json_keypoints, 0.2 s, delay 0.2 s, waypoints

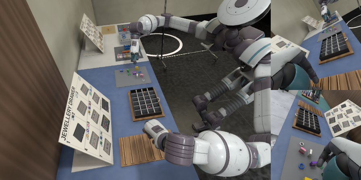R 693 -300 73, 0 0 -100, 52 86 0, 18, tips 24 31 134, 25 86 137, 9 54 93. L 816 372 91, 5 -20 -98, -25 95 -21, 1, tips 22 -43 153, 24 -74 155, 9 -55 92. Base. Camera 966 719 742, -17 -71 -68, -96 28 -5
{"right": {"points": [693.4, -299.9, 192.8, 683.5, -316.3, 72.8, 703.4, -283.6, 72.8], "thumb": [24.1, 31.1, 134.3], "index": [24.9, 85.8, 137.4], "middle": [9.0, 54.0, 92.5]}, "left": {"points": [810.2, 395.9, 208.9, 813.8, 382.1, 89.3, 819.0, 362.1, 93.6], "thumb": [21.5, -42.7, 152.6], "index": [23.9, -73.7, 154.8], "middle": [8.9, -54.7, 92.4]}, "base": [0.0, 0.0, 0.000]}

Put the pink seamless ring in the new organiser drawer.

{"right": {"points": [693.0, -298.9, 192.5, 666.7, -342.2, 72.5, 719.3, -255.6, 72.5], "thumb": [22.3, -11.7, 152.5], "index": [21.4, 127.6, 153.2], "middle": [9.0, 54.0, 92.0]}, "left": {"points": [810.0, 395.5, 209.4, 813.4, 382.5, 89.7, 818.7, 361.9, 94.0], "thumb": [22.1, -42.9, 152.6], "index": [23.7, -73.7, 154.7], "middle": [8.9, -54.7, 92.5]}}
